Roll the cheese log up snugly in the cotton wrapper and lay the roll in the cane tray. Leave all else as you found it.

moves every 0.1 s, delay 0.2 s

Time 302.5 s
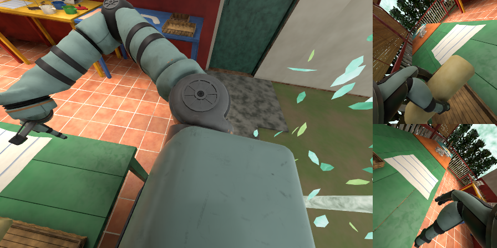C556 R391602304500600500404500527081t513490603i518589604m503589605e464532348 L387610223500600500600500491051t513493605i518430605m504429605e440613172 E425555

B492434500
B492436500
L500498499 B492441500
B493447500
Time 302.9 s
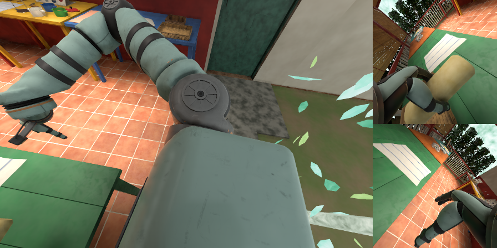C556 R391602304500600499404500527081t513490603i518589604m503589605e463532347 L386610223500600500600500491051t513493605i518430605m504429605e439613171 E425555

B494453500
B495461500
B496470500
B498479500
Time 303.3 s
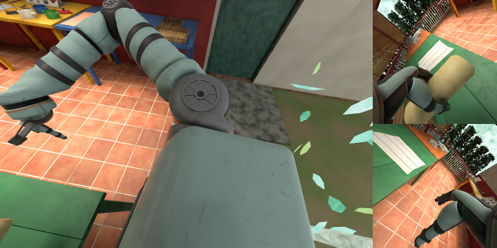C556 R390602304500600499404500527081t513490603i518589604m503589605e463532346 L386610223500600499600500491051t513493605i518430605m504429605e439613171 E425555

B499488500
B500496501
B500497506
B500493512
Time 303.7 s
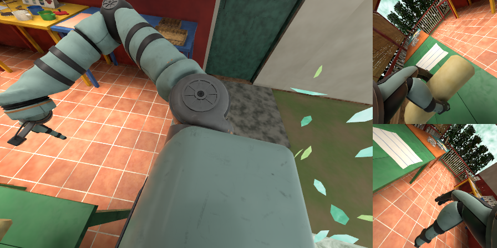C556 R390602303500600499404500527081t513490603i518589604m503589605e463532346 L386610223500600499600500491051t513493605i518430605m504429605e439613170 E425555

B500489519
B500485525
B501480531
B501476537
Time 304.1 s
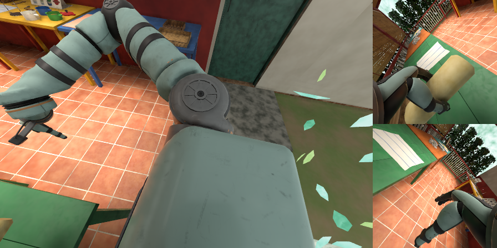C556 R391602305500600500404500527081t513490603i518589604m503589605e464533349 L387610224500600500600500491051t513493605i518430605m504429605e440613173 E425555

B501473543
B501470549
B502467554
B502463559
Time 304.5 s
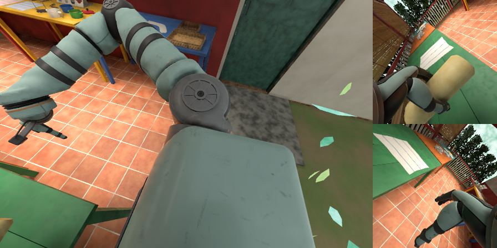C556 R391602304500600499404500527081t513490603i518589604m503589605e464533348 L386610224500600500600500491051t513493605i518430605m504429605e440613172 E425555

B502460564
B502458568
B503456571
B503454574
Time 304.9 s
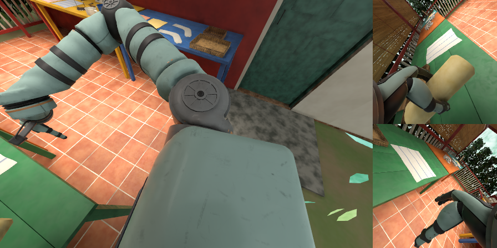C556 R391602304500600500404500527081t513490603i518589604m503589605e464533348 L386610224500600500600500491051t513493605i518430605m504429605e439613172 E425555

B503452577
B504450579
B504449581
B504448583
